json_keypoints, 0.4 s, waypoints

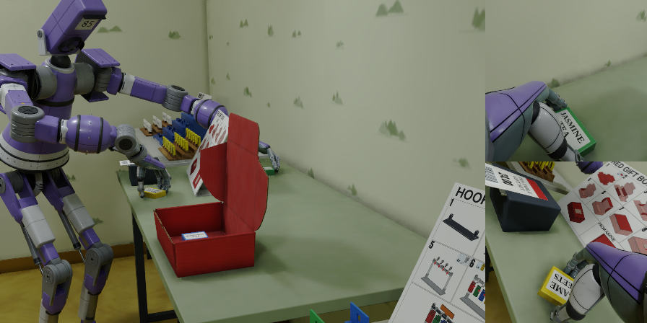R 529 -21 815, 0 0 -100, 11 99 0, 61, tips 15 8 125, 21 85 126, 4 84 125, -12 85 122. L 690 402 824, 36 -47 -81, -85 -53 -7, 88, tips 15 5 124, 21 -97 127, 4 -98 125, -12 -99 122. Base. Camera 1841 -1360 1305, -56 80 -21, 82 57 -3
{"right": {"points": [529.4, -20.9, 934.8, 524.9, -61.3, 814.8, 533.9, 19.1, 814.7], "thumb": [15.3, 8.2, 124.7], "index": [20.8, 84.5, 125.6], "middle": [3.8, 83.7, 125.2], "ring": [-12.3, 85.2, 122.0]}, "left": {"points": [647.0, 458.8, 920.8, 644.2, 374.2, 820.2, 735.5, 430.7, 827.7], "thumb": [14.9, 5.2, 124.2], "index": [20.6, -97.2, 126.8], "middle": [4.3, -97.5, 124.9], "ring": [-12.2, -98.8, 121.8]}, "base": [0.0, 0.0, 0.000]}

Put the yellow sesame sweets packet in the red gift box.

{"right": {"points": [529.2, -20.9, 934.8, 525.4, -55.1, 814.9, 532.9, 12.7, 814.7], "thumb": [15.4, 12.2, 124.7], "index": [20.8, 77.2, 125.6], "middle": [3.9, 76.8, 125.2], "ring": [-12.3, 74.5, 122.0]}, "left": {"points": [647.0, 458.8, 918.8, 657.9, 382.6, 819.4, 721.6, 422.1, 824.5], "thumb": [16.2, -26.0, 125.1], "index": [20.8, -86.5, 128.4], "middle": [4.3, -87.6, 125.5], "ring": [-13.0, -95.9, 121.7]}}
